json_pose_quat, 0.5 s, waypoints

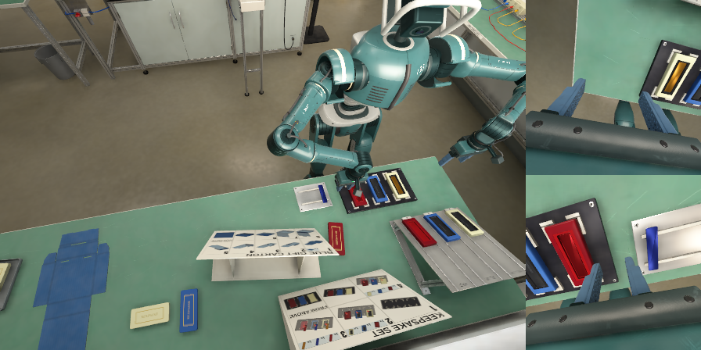R 344 -175 78, 1 0 -100, -3 -100 0, 36. L 354 265 167, 0 0 -100, 0 -100 0, 82. Base. Camera 690 -608 990, -46 10 -88, 20 98 1
{"right": {"position": [0.344, -0.175, 0.078], "rotation": [0.002, -1.000, 0.013, -0.003], "gripper": 0.036}, "left": {"position": [0.354, 0.265, 0.167], "rotation": [0.000, -1.000, 0.001, -0.001], "gripper": 0.082}, "base": [0.000, 0.000, 0.000]}

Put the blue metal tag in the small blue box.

{"right": {"position": [0.328, -0.249, 0.055], "rotation": [0.000, -1.000, 0.021, -0.001]}, "left": {"position": [0.354, 0.265, 0.166]}}
